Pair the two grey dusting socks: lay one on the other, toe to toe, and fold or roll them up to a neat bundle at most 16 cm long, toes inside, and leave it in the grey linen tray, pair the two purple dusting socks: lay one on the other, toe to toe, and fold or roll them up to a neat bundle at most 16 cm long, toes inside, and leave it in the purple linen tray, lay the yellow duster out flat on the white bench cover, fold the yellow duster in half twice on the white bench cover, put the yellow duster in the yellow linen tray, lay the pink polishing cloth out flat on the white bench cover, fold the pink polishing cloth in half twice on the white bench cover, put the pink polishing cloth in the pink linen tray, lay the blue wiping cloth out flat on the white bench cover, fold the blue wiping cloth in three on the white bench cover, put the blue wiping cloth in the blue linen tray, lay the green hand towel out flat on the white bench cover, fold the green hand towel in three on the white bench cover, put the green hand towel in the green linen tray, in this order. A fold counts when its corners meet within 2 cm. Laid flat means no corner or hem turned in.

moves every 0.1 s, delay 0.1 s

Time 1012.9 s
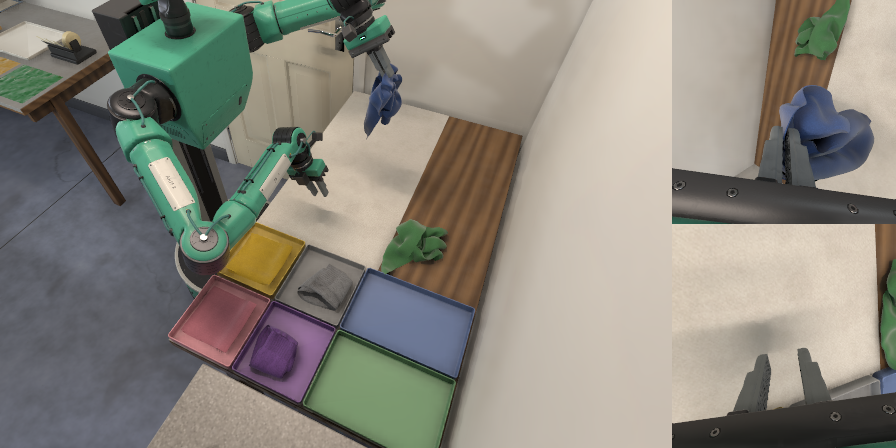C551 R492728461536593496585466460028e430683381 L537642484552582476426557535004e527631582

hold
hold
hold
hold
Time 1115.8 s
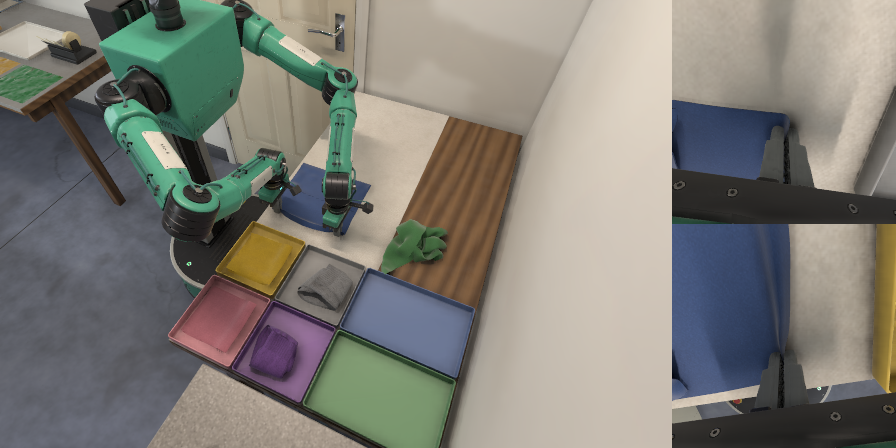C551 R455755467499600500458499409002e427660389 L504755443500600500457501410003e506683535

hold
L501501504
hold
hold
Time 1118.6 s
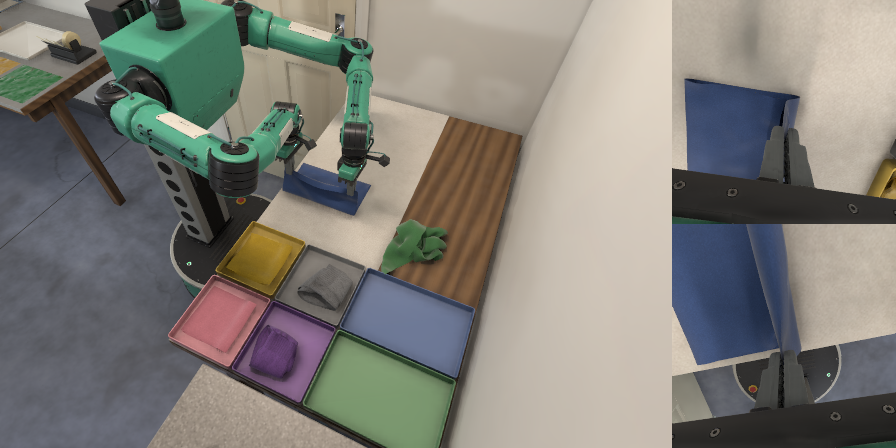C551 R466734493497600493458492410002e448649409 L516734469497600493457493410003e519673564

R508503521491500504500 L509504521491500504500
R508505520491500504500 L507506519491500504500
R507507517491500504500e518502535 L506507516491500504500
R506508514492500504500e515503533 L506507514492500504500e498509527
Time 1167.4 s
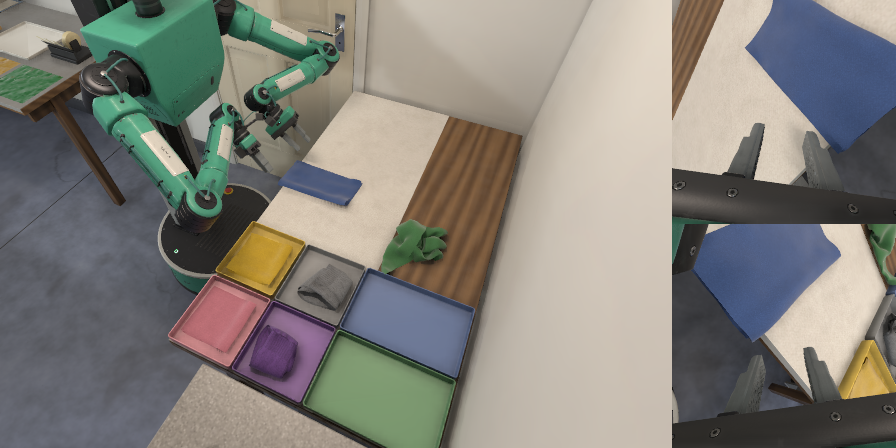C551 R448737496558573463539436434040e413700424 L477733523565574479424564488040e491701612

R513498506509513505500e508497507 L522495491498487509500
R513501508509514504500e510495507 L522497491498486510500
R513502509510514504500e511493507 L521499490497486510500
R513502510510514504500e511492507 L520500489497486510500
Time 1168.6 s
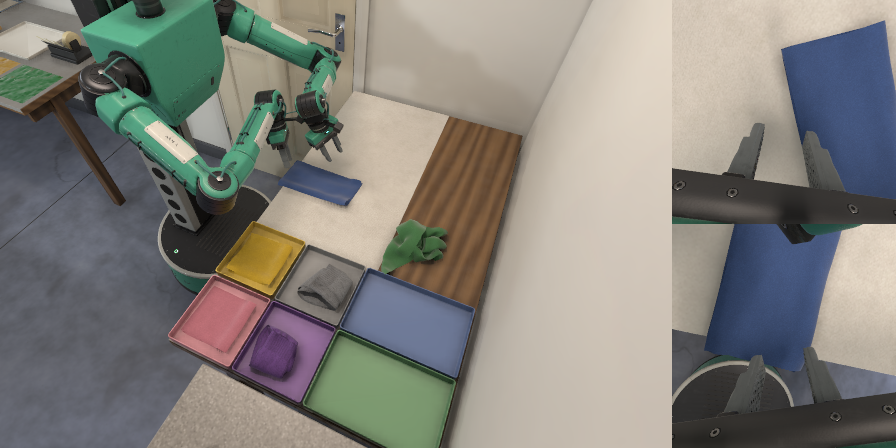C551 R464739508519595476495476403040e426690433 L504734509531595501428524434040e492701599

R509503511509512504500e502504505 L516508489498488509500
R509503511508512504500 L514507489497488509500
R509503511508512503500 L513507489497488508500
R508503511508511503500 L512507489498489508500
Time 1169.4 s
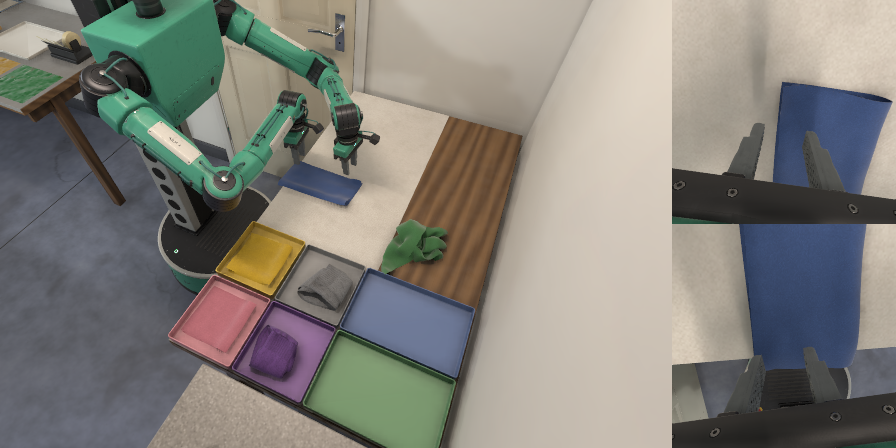C551 R472742516504600494466495406040e427696438 L516741501507600501449505414040e490703589

R505501507505506502500 L507505494499493504500
hold
L499499499
hold
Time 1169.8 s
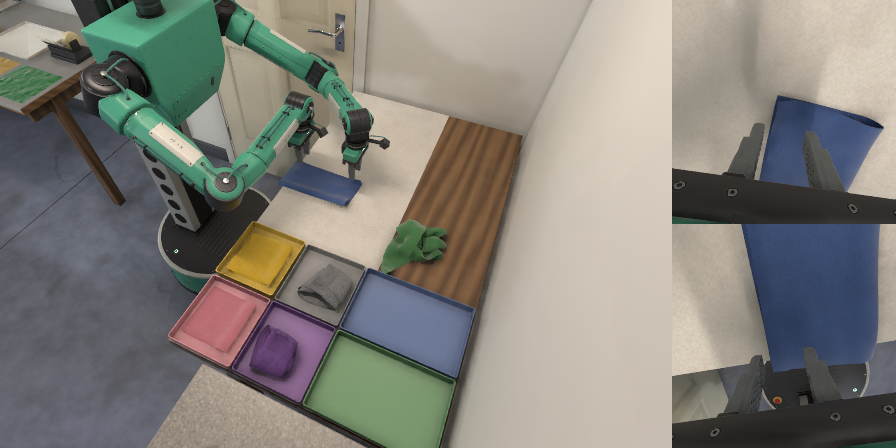C551 R475743519500600500458500409040e427698440 L519743498500600500458500409040e490704585

L499499500
hold
R499501500 L499500500
R500505501502501499500 L499504500502500499500
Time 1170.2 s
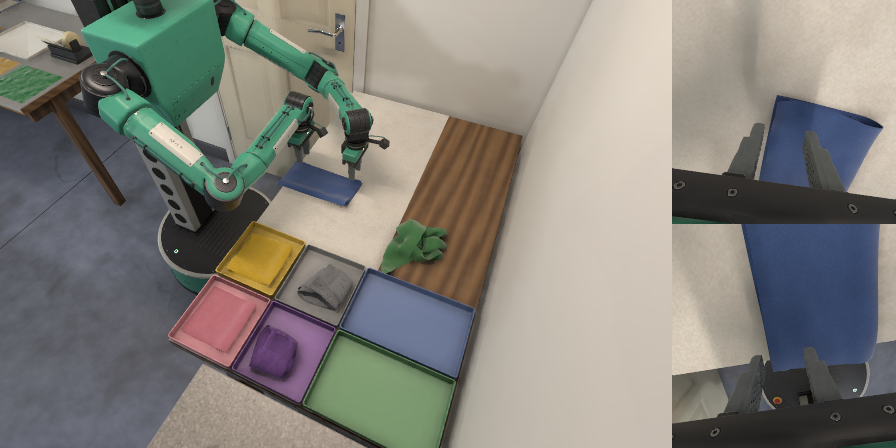C551 R475743519500600500458500409040e427698440 L519743498500600500457500410040e490704585

R500509503504501498503 L499509500504500498503
R500511503505500497500 L499511499505500498500
R501512503506499497495 L498512499505500497500
R501512503506500497500 L498512499505500497495
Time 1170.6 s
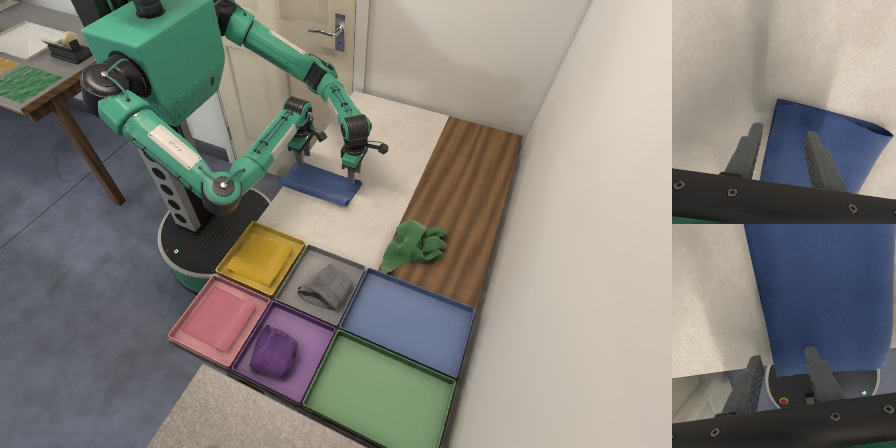C551 R475748520503600507458507410038e423702438 L519748498503600507457507410043e489704582

R501511503504500498500 L499511499505500498500
R501510502502500499500 L499509499503500499500
R500509501 L499507500
R499506501 L499505500
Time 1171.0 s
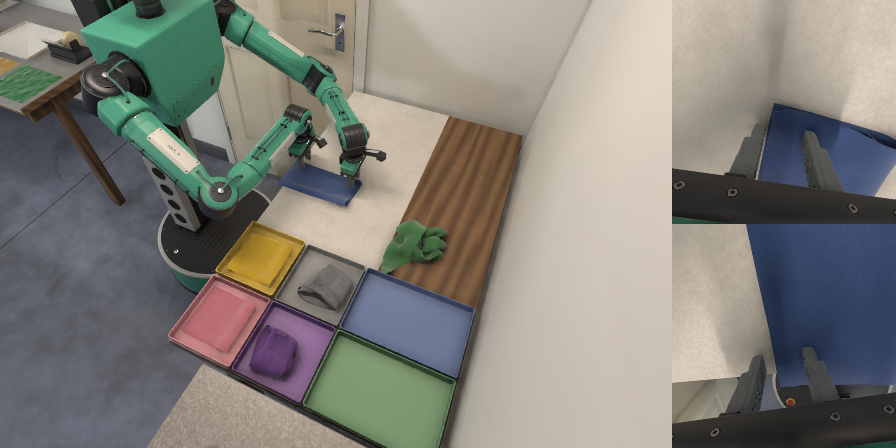C551 R476752520505599511458512410038e421705438 L519752497505599511458512410038e488705580

R498502500 L499503500
R498500499 L499501499
R498500497 L498500497
R497499495 L497499495
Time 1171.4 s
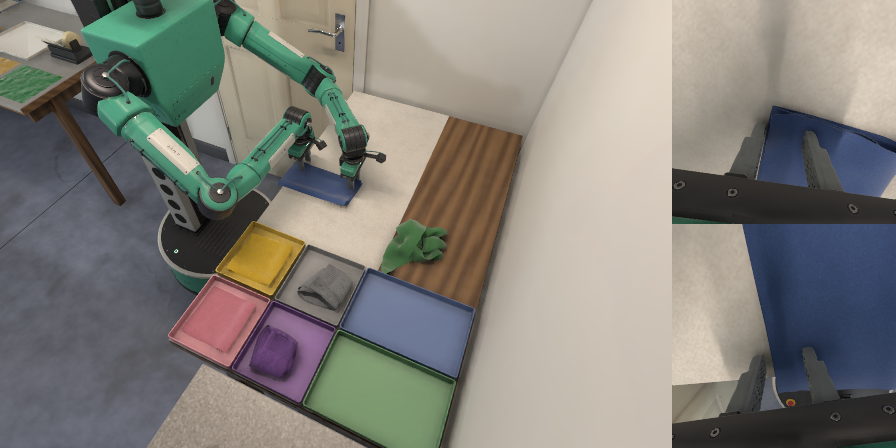C551 R475753520505599511458512410038e421705438 L519753497505599511458512410038e488705580

R496499493 L496499494
R496499492e496497492 L496500494
R496500492e496497492 L496500495
R497499494 L497499496
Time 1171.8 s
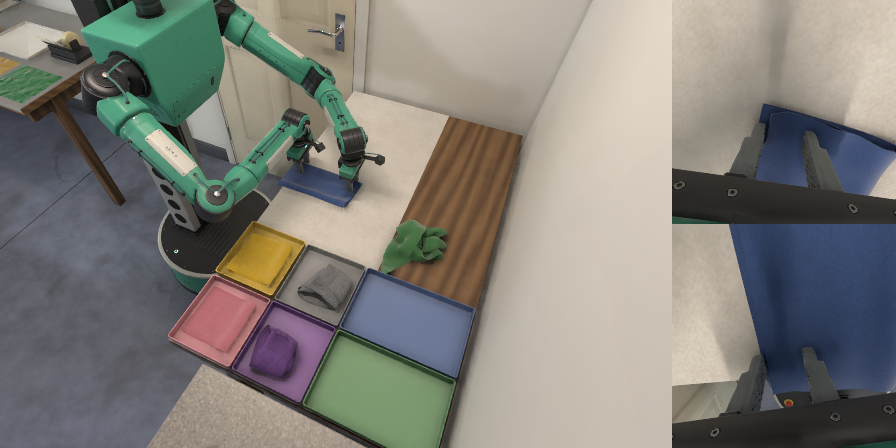C551 R474753517505599511458512410038e419705436 L518753494505599511458512410038e487705577

R497499496
R498499498 L498499499
hold
hold
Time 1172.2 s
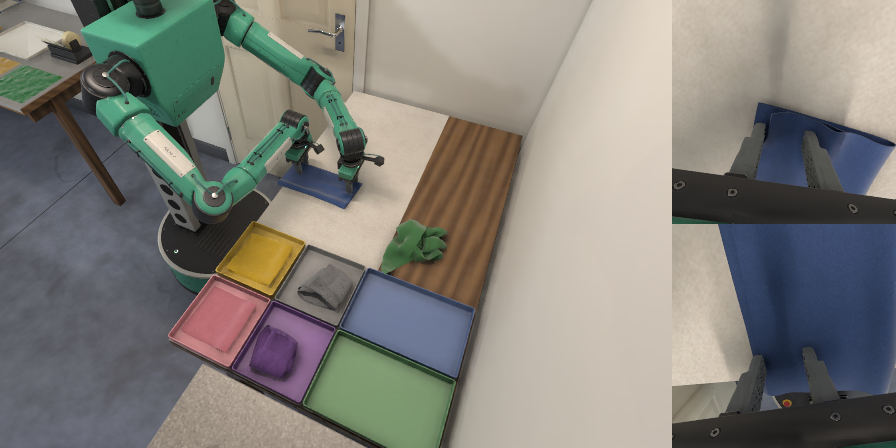C551 R474753516505599511458512410038e418704434 L517753494505599511458512410038e487705576

R499499500500500500505 L499499500500500500504
R500499501 L500500501499500500500
R500499502498500500500 L500500502498500501500
R500501502494500502500 L500501502494500502500
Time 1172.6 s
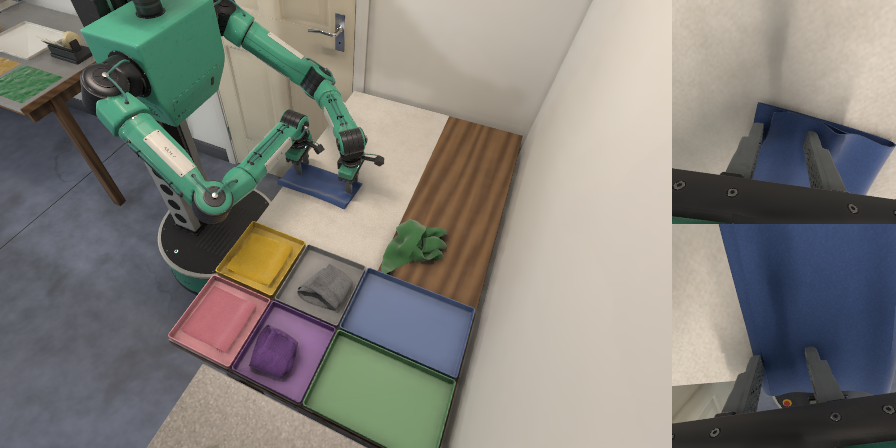C551 R474753516505599511458512410043e418704434 L517753494505599510458511410042e487705577

R500502501491500504500 L500502501492500504500
R500501501493500504500 L500502501493500503500
R499500501496500502494 L499501500496500502494
R498500499 L498500498
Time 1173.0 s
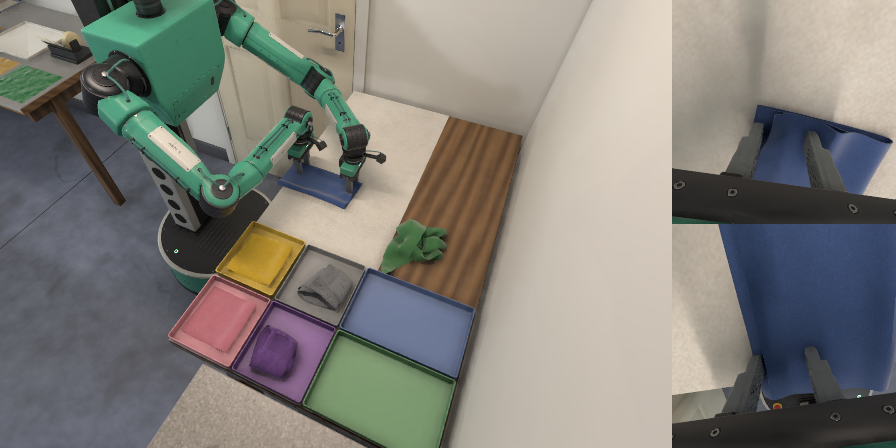C551 R474754516500600501457501410043e422703438 L518754494501600501457501410042e487707581

R498500497500500500490 L498499497500500500490
R498499496500500500493 L498499497
R498499497500500500490 L498499497500500500492
R497499497 L498499497
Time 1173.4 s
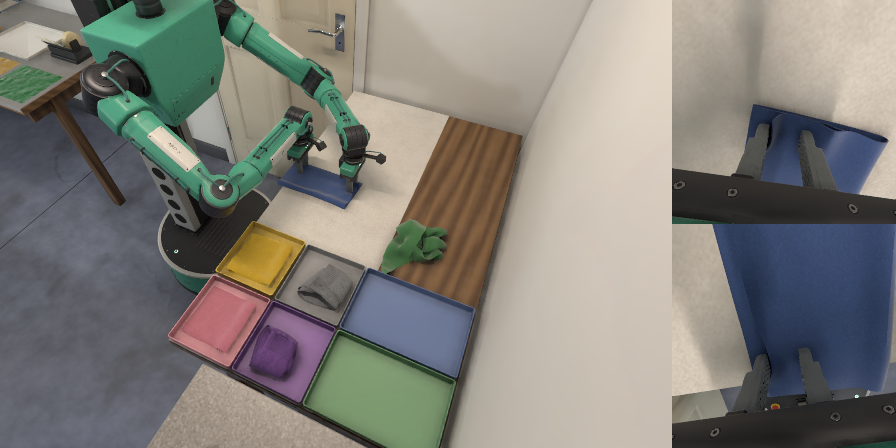C551 R473754515500600500457500410023e422703438 L517754493500600500457500410023e486708580

R497499497 L498499497
hold
hold
hold
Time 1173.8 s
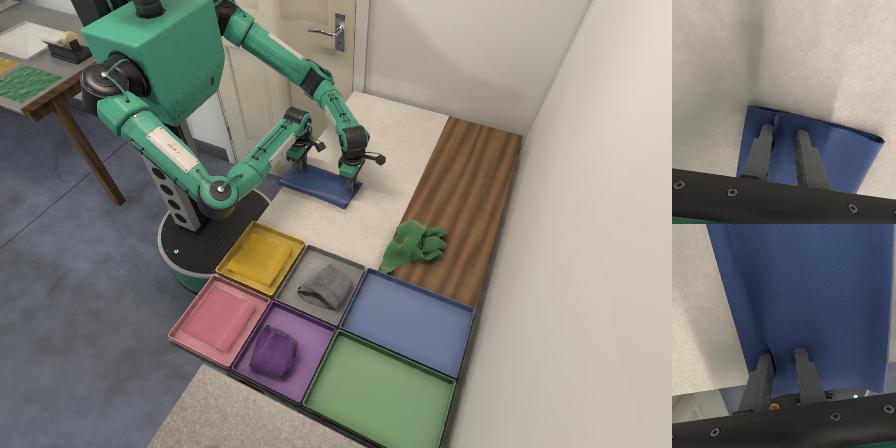C551 R473754514500600500457500410023e422703437 L517754492500600500457500410023e486708579

R499500500500500500505 L499500501500500500504
hold
R499500500500500500496
L498500500500500500497
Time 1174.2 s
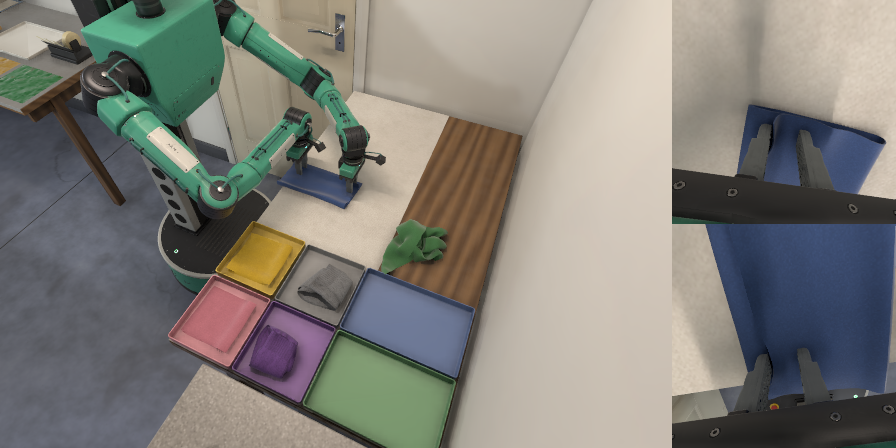C551 R473754514500600500457500410025e422703437 L517754492500600500457500410026e486708579

hold
hold
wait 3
R498500499500500500494 L498500500500500500494
R497500498500500500490 L498500498500500500490
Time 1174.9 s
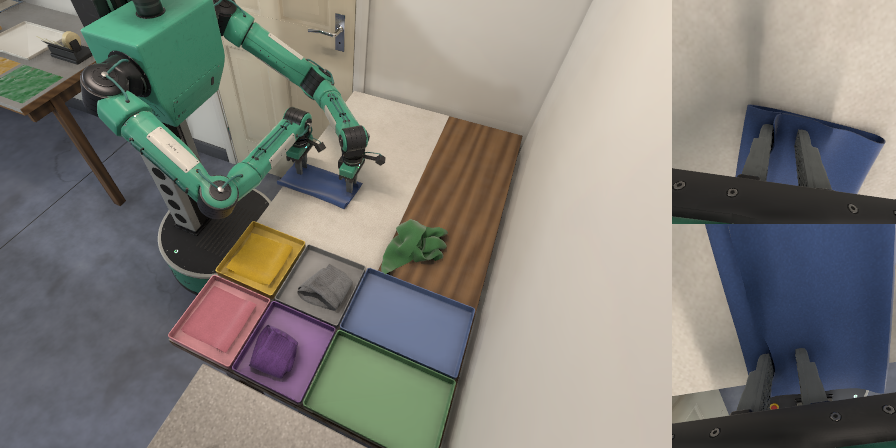C551 R473754514500600500457500410024e422703437 L517754492500600500457500410023e486708579

R497500497 L497500497
R498500496500500499493 L497500496500500500493
R498500496 L498500497
R498500496500500500495 L497501497
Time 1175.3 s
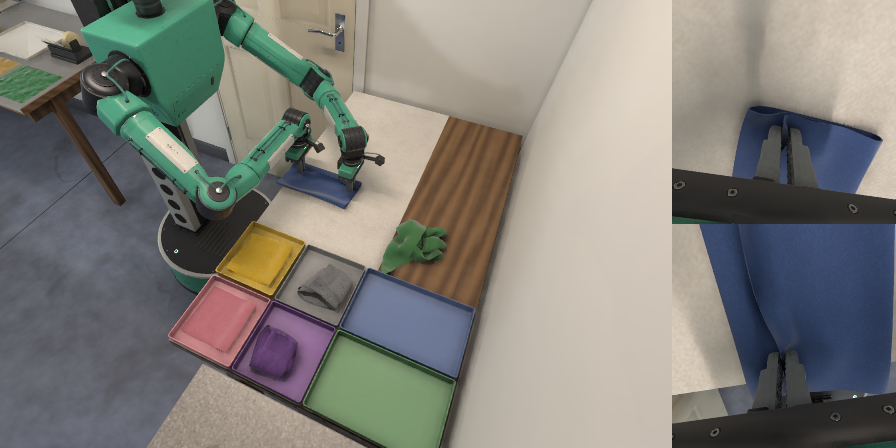C551 R472754513501600500457500409005e421703436 L516754491500600500458500409007e486708579

R498500496 L497501496
R498500497 L497501496
R498500498
hold
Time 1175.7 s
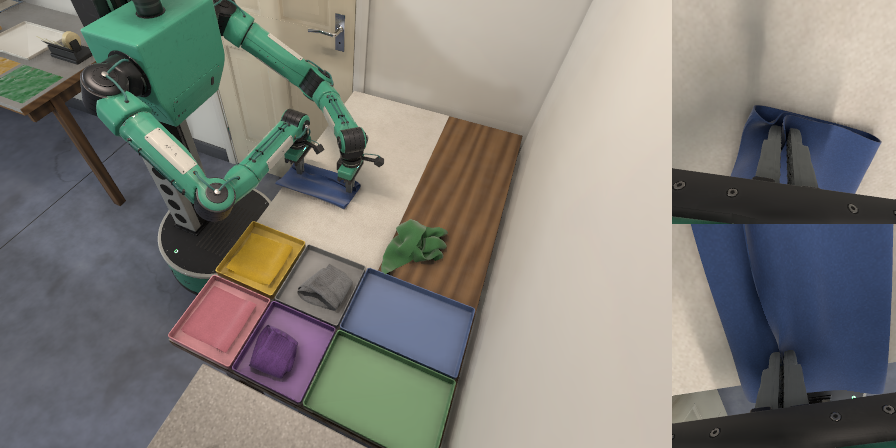C551 R471754512500600500457500409002e420703435 L515754490500600500458500409007e486708577

hold
hold
L499501501500500500506
L500501502e502497501
L500501502
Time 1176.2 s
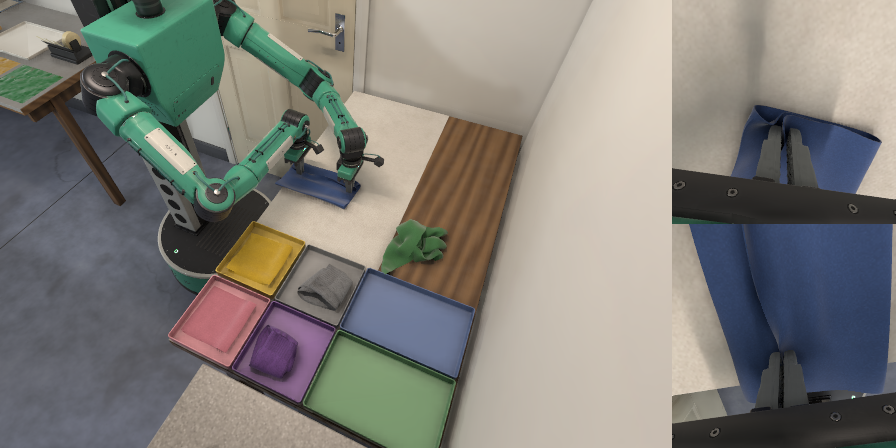C551 R471754512500600500457500410002e420703434 L515754490500600500458500409013e486708577

L500499501
L500495501
L500490501
L499488500
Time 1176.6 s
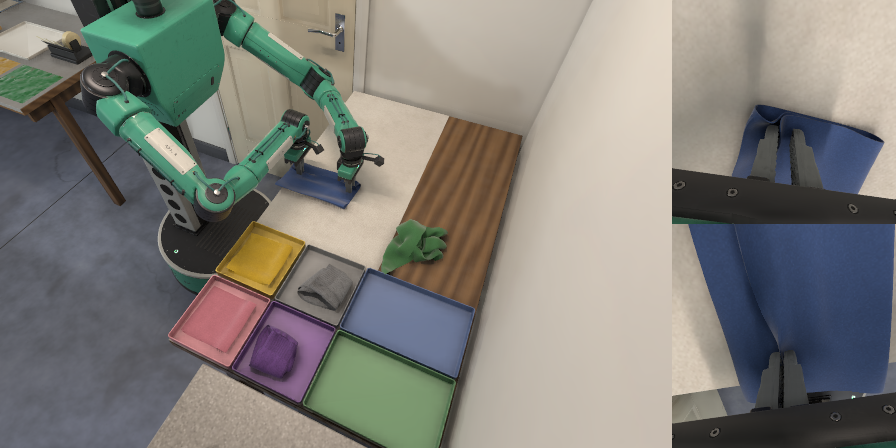C551 R471754512500600500457500410002e420703434 L516752490500600500458500409013e486706578

L499490499
L499494499
hold
hold
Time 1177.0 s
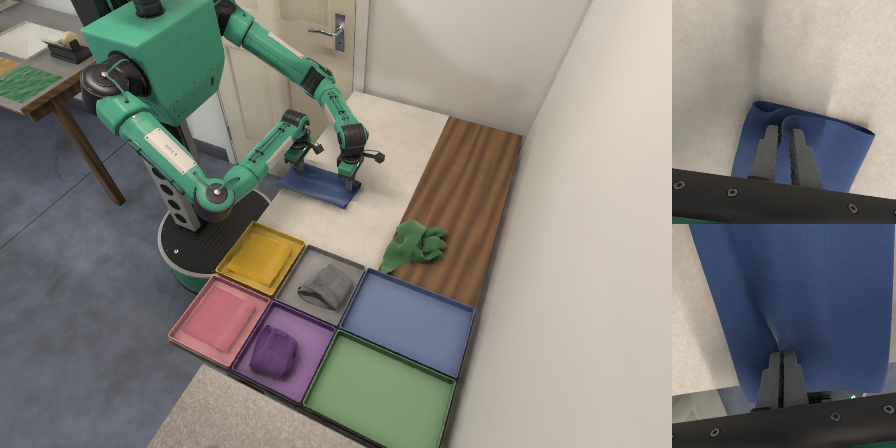C551 R471754512500600500457500409002e420703434 L515750490500600500458500409013e487706578

L499499500500500500495
hold
L499499500500500500494
hold
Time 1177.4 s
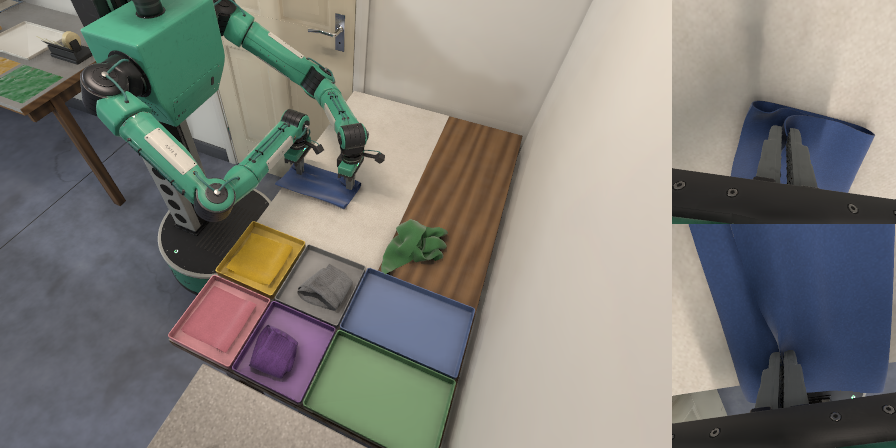C551 R471754512500600500457500409002e420703434 L515750490500600500458500409002e487706578

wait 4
L500498500
hold
L499498500
hold
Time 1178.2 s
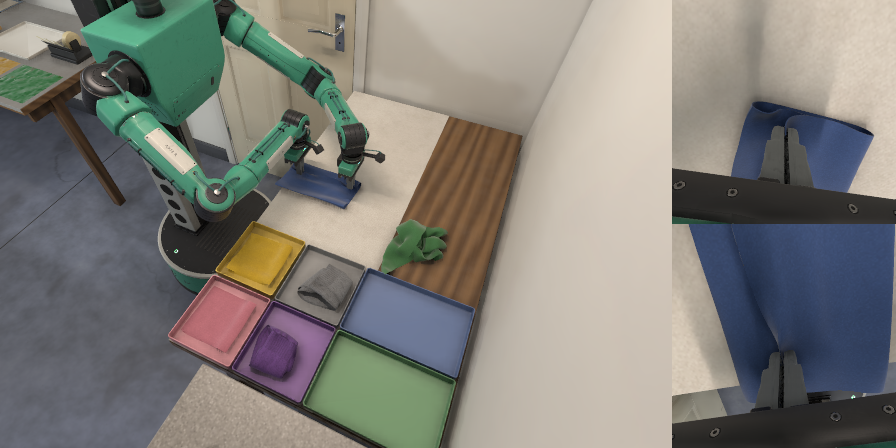C551 R471754512500600500457500409002e420703434 L516750490500600500458500409002e487705578

hold
R499493500 L500495501
R499486500 L500491502
R498480499 L500486503
R497477498 L500484503
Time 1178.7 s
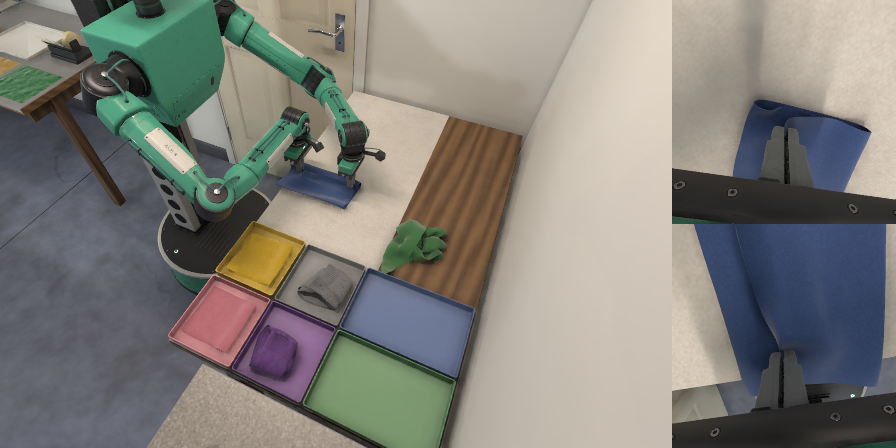C551 R471751511500600500457500410002e420702434 L516747490500600500458500409002e487705578

R496476495e503487493 L499481499
R495476492 L497479495
R493477487 L494476490
R491479484 L491475485
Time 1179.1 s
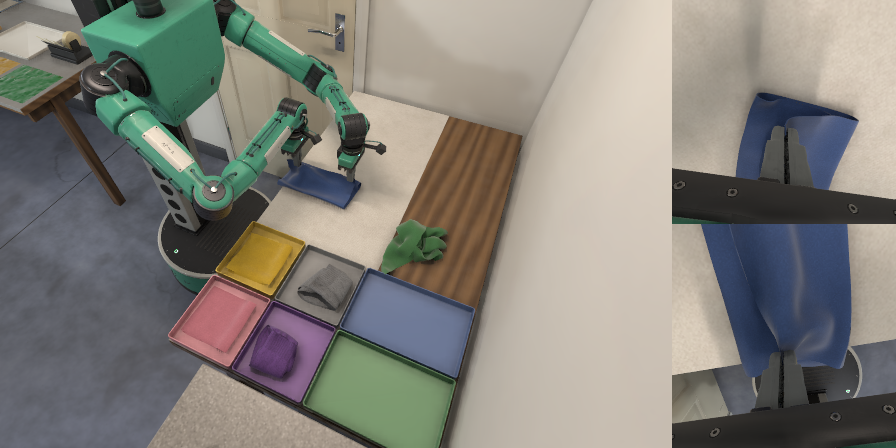C551 R469740508500600500457500410002e420696430 L515738488500600500458500409002e489701576

R490480480 L488475479
R489483478 L487477475
R488487476 L486482472
R487490474 L486487471
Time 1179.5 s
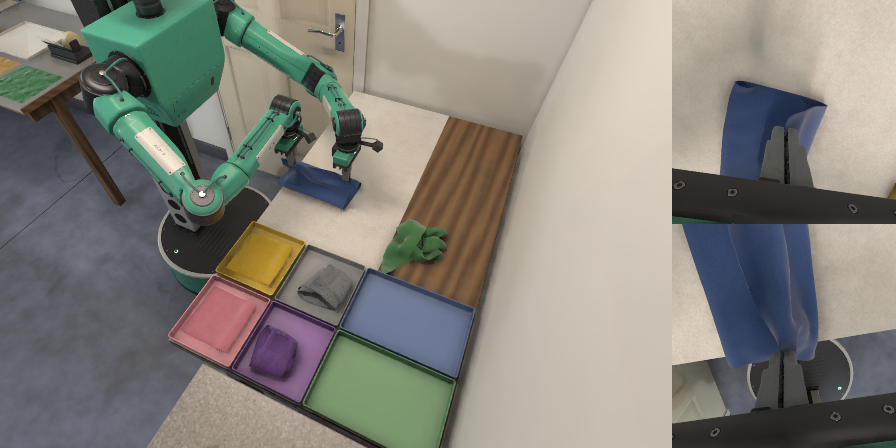C551 R466733500500600500458500409002e417694424 L511730480500600500458500409002e488698569

R486494474 L484493471
R487497474 L484497471
R488501476 L485501472e490491474
R489505479 L487504475
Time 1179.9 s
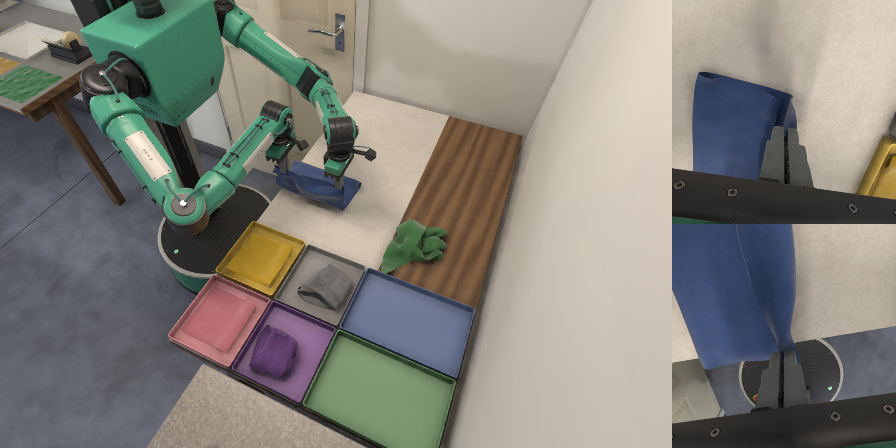C551 R461731489500600500457500409002e409692415 L505728467500600500458500409002e485694557

R490507482 L489506479
R491507485 L490507482
R493506487 L492507486
R495504490 L494506489
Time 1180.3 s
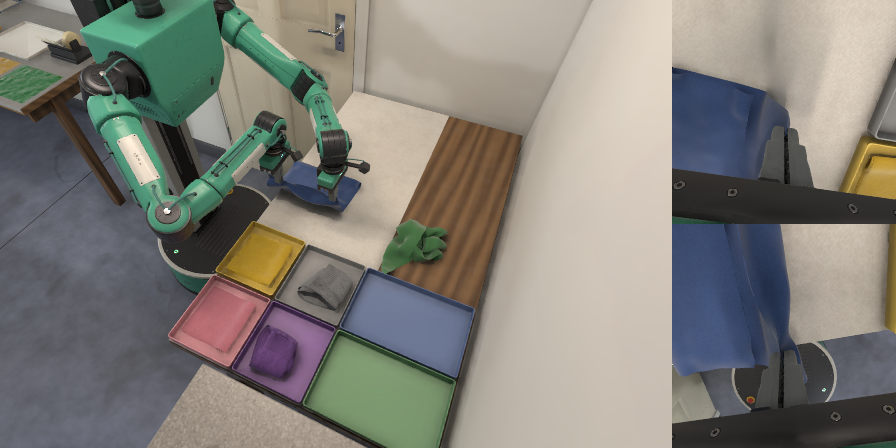C551 R457734481500600500458500409002e401692410 L501731458500600500458500409002e481692548

R497502495 L496503494
hold
hold
hold
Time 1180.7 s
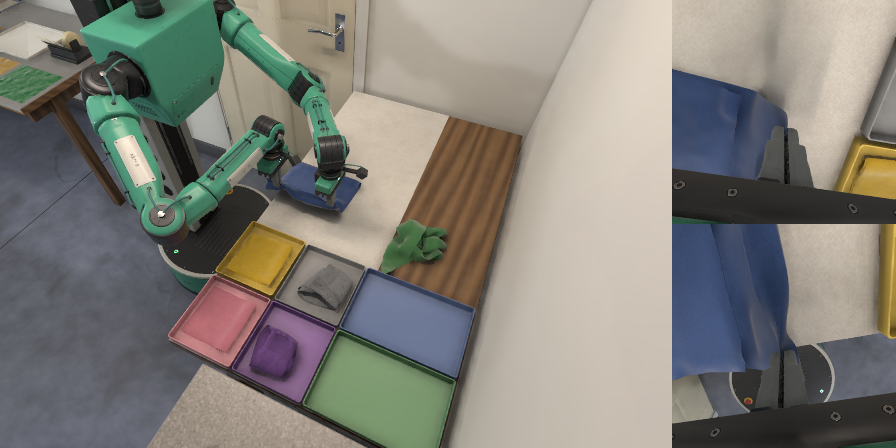C551 R456736479500600500457500409002e398692408 L499732455500600500458500409002e479692545

hold
hold
R500498502
hold
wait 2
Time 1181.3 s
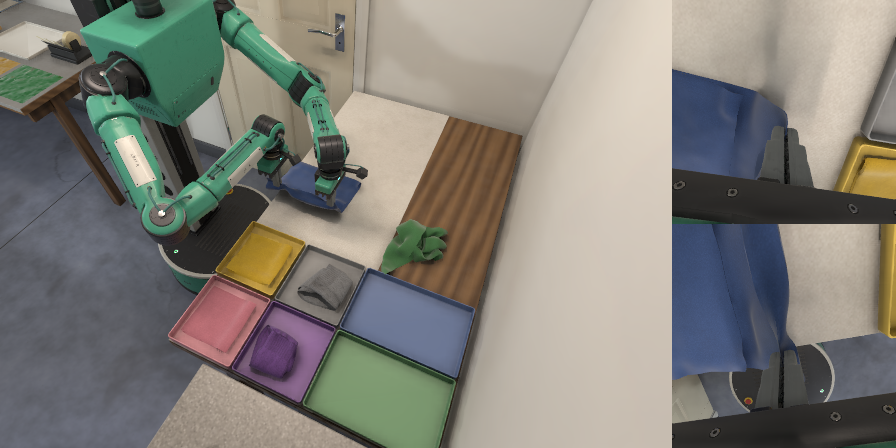C551 R456735479500600500457500410002e398692408 L499732456500600500458500409002e479692545

R502498505 L502497506
R504498510 L504496511
R505497514e513498507 L506494516
R506496516 L507494518
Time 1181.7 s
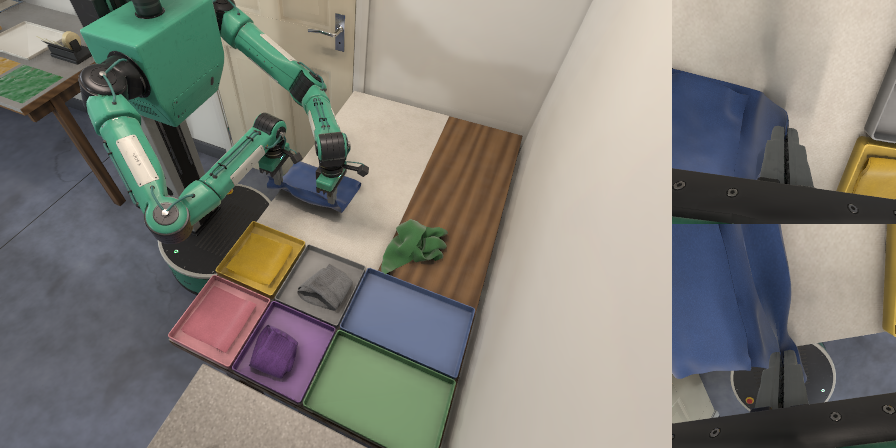C551 R457735481500600500458500409002e400692409 L500731458500600500458500409002e480692547

R508495518 L508494520
R509496520 L509495522
R510498521 L511496525
R510499523 L512498528
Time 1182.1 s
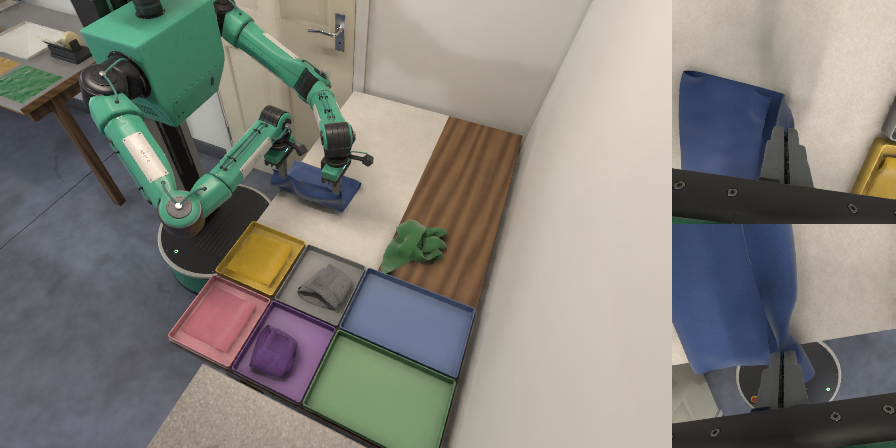C551 R461734490500600500457500410002e408692415 L505729468500600500458500409002e484695556

R509501523 L512500528e510503524
R509503523 L512502528
R508505521 L512505526
R507506519 L510508524
